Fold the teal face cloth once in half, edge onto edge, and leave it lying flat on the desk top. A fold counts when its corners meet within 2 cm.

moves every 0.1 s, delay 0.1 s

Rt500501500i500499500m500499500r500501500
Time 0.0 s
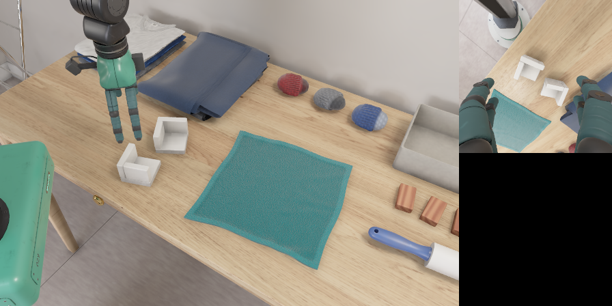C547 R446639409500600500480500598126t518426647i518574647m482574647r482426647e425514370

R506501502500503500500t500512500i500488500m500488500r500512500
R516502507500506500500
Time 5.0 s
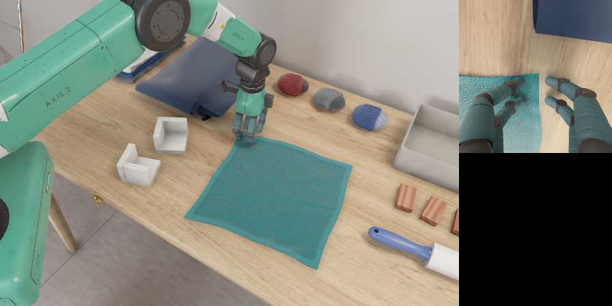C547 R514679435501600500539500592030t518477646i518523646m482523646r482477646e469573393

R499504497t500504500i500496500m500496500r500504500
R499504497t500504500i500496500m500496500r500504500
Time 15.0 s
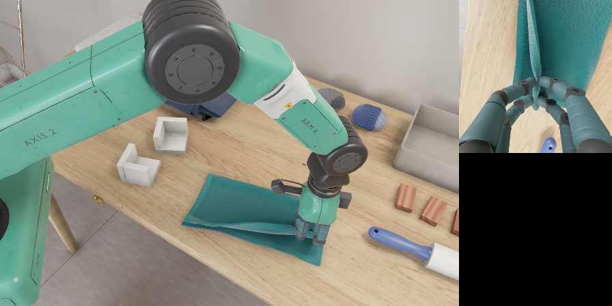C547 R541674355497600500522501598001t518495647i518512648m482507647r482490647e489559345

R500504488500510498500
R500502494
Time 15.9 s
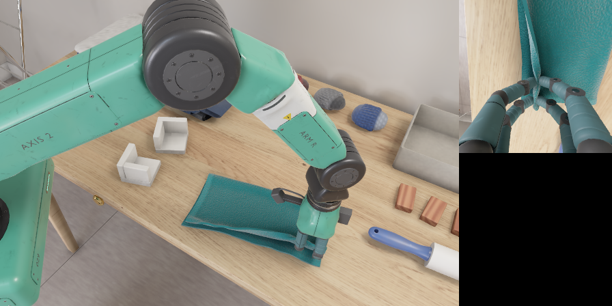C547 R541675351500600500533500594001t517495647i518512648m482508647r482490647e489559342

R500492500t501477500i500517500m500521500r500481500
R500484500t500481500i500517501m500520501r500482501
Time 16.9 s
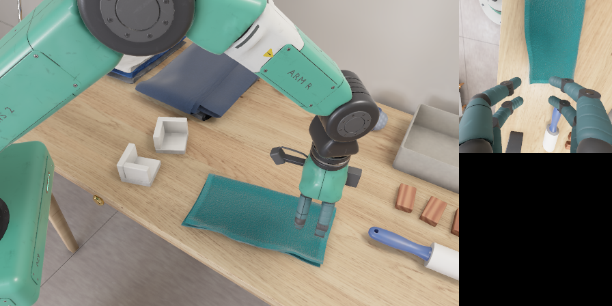C547 R538645350500600500533500594043t518471647i518529646m482529647r482471647e477539340

R491477499
R494486499
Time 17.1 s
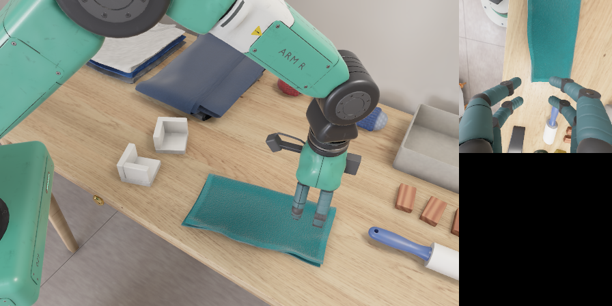C547 R536639350500600500533500594043t518471647i518529646m482529647r482471647e473534339

R497493499
hold
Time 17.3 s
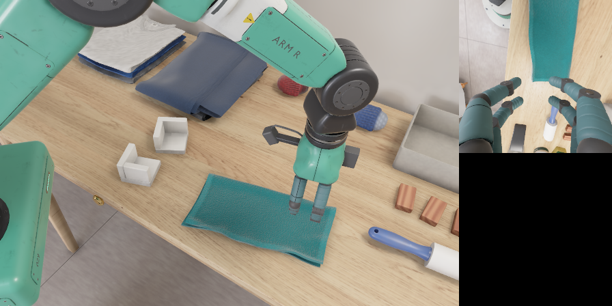C547 R534635350500600500533500594043t518471647i518529646m482529647r482471647e471532339

hold
hold
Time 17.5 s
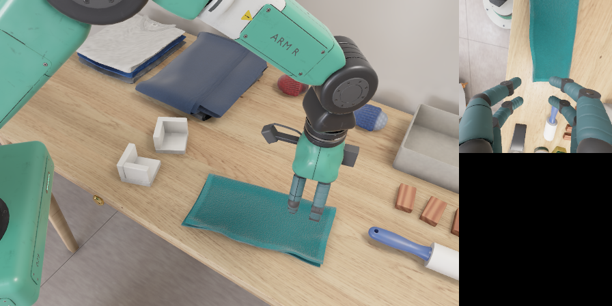C547 R534635350500600500533500594043t518471647i518529646m482529647r482471647e471532339

hold
hold
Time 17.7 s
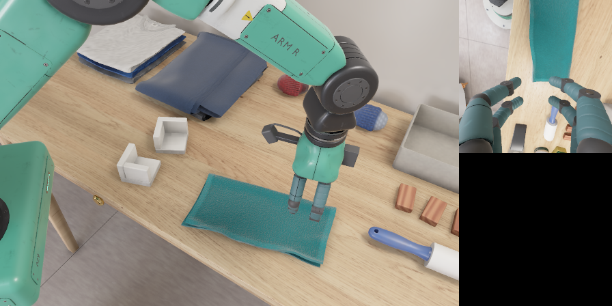C547 R534635350500600500533500594043t518471647i518529646m482529647r482471647e471532339

hold
hold
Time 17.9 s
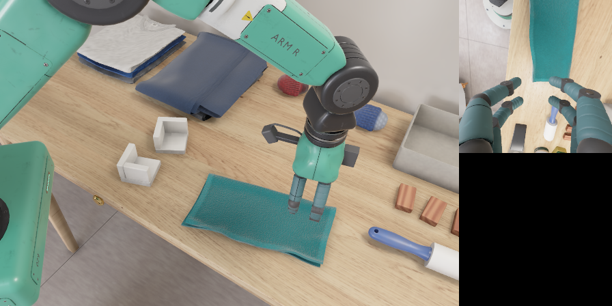C547 R534635350500600500533500594043t518471647i518529646m482529647r482471647e471532339

hold
hold
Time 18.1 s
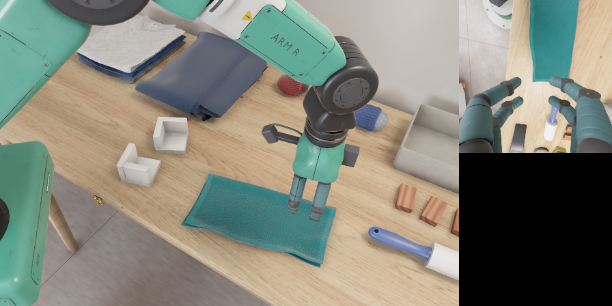C547 R534635350500600500533500594043t518471647i518529646m482529647r482471647e471532339

done
